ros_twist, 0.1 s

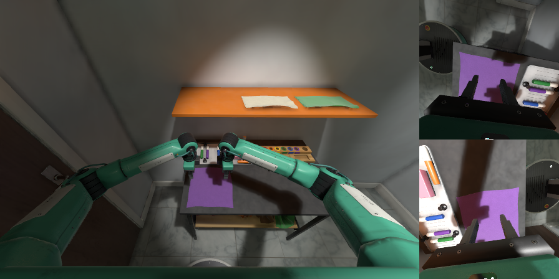R 554 -80 152, 0 0 -100, -100 0 0, 50. L 555 94 151, 0 0 -100, 100 0 0, 50. Base. Head 0 43. Camera 139 0 771, 73 0 -68, 0 -100 0

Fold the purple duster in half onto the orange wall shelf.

right_twist: {linear: {x: -0.001, y: -0.005, z: -0.099}, angular: {x: 0.00, y: 0.00, z: 0.00}}
right_gripper: {position: 0.050}
left_twist: {linear: {x: 0.004, y: -0.009, z: -0.099}, angular: {x: 0.00, y: 0.00, z: 0.00}}
left_gripper: {position: 0.050}
cmd_vel: {linear: {x: 0.000, y: 0.000}, angular: {z: 0.00}}
head: {pan: 0.00, tilt: 0.00}
